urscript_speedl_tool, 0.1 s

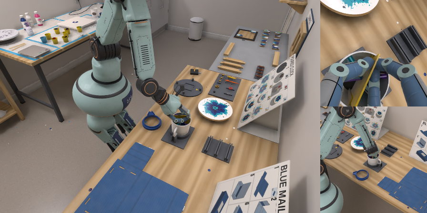R 123 631 649, 68 73 6, 7 2 -100, 0, tips 0 -8 147, 5 5 146, -6 5 145. Base. Camera 737, 0 66 75, 100 -1 0

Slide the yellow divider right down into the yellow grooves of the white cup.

speedl(in_tool([0.011, 0.001, -0.011, 0.00, 0.00, 0.00]), a=5)
rq_move(254)
set_thumb([0.000, -0.011, 0.001])
set_index([0.031, 0.011, 0.001])
set_middle([-0.031, 0.011, 0.001])
set_base([0.000, 0.000, 0.00])
